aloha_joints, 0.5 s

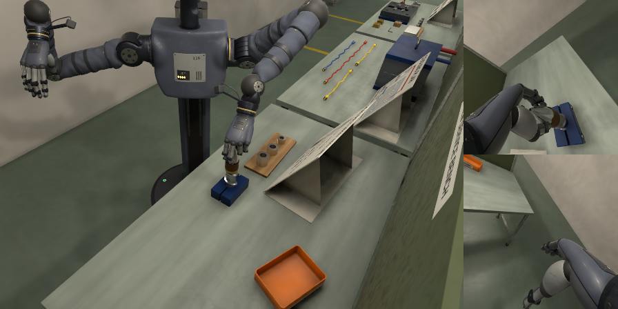R joints -3 71 61 126 90 -114 21, 319 -447 286, 0 0 -100, 100 0 0, 96, tips 15 -12 123, 21 106 124, 4 106 125, -13 107 122, -28 104 102. L joints 142 34 -147 115 92 -29 50, 532 151 172, -1 0 -100, -92 40 1, 28, tips 15 -24 124, 25 -66 125, 6 -68 125, -10 -43 56, -22 -42 51. Torso joints 655. Base. Camera 1279 80 838, -75 7 -66, 5 100 5
[2.487, 0.598, -2.559, 2.003, 1.612, -0.507, 0.871, 0.29, 0.015, -0.024, 0.124, 0.025, -0.066, 0.125, 0.006, -0.068, 0.125, -0.010, -0.043, 0.056, -0.022, -0.042, 0.051, -0.049, 1.246, 1.069, 2.193, 1.564, -1.996, 0.365, 1.00, 0.015, -0.012, 0.123, 0.021, 0.106, 0.124, 0.004, 0.106, 0.125, -0.013, 0.107, 0.122, -0.028, 0.104, 0.102, 0.655, 0.000, 0.000, 0.000]

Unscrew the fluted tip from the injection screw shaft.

[2.302, 0.502, -2.253, 1.988, 1.397, -1.223, 1.868, 0.13, 0.017, -0.047, 0.118, 0.022, -0.055, 0.122, 0.005, -0.055, 0.120, -0.011, -0.043, 0.055, -0.022, -0.042, 0.050, -0.049, 1.245, 1.070, 2.193, 1.564, -1.996, 0.364, 1.00, 0.015, -0.012, 0.123, 0.021, 0.106, 0.124, 0.004, 0.106, 0.125, -0.013, 0.107, 0.122, -0.028, 0.104, 0.102, 0.655, 0.000, 0.000, -0.001]
